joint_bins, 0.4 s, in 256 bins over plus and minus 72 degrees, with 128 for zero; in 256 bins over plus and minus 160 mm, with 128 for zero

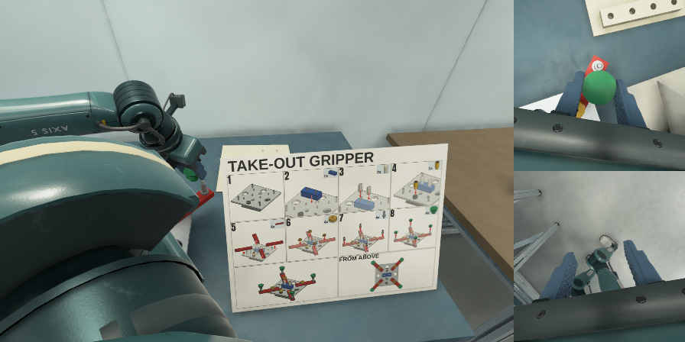R joints 102 97 -98 124 -90 93 -110, 309 -421 167, 0 0 -100, -68 -73 0, 60. L joints 83 128 -89 138 -105 65 40, 251 486 165, 37 17 -91, 42 -91 0, 38. Torso joints 409. Base. Head 50 40. Camera 84 65 526, 49 59 -64, 76 -64 0

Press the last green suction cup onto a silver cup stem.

128 128 128 128 128 128 128 140 127 128 123 128 124 124 130 64 128 128 128 128 128 128
